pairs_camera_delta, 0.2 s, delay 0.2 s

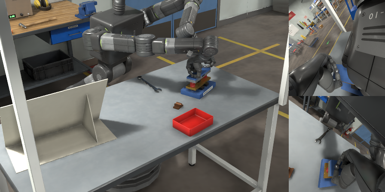R 243 -94 1862, 4 88 47, -47 -40 78, 7, tips 17 31 106, 18 63 108, 7 43 74, -10 40 66, -22 39 59. L 312 -144 1950, 4 88 48, -100 2 4, 6, tips 18 -32 106, 18 -63 108, 6 -43 74, -10 -40 66, -22 -39 59. Base. Camera 909, -4 -88 -47

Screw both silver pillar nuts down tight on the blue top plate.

R: position x=-1 y=+2 z=-2 rotation rx=+1.1 ry=+32.5 rz=+17.3 grip=-7 thumb thumb_x=+1 thumb_y=+5 thumb_z=-2 index index_x=+2 index_y=-7 index_z=-3 middle middle_x=+0 middle_y=+0 middle_z=-1 ring ring_x=+0 ring_y=+0 ring_z=-1 little little_x=+0 little_y=+0 little_z=+0 | L: position x=+2 y=+1 z=-1 rotation rx=+1.3 ry=+32.4 rz=+17.9 grip=-6 thumb thumb_x=+1 thumb_y=-9 thumb_z=-4 index index_x=+2 index_y=+11 index_z=-5 middle middle_x=+0 middle_y=+0 middle_z=-3 ring ring_x=+0 ring_y=+0 ring_z=-3 little little_x=+1 little_y=+0 little_z=-2 | base forward=+0 left=+0 turn_left=+0.0
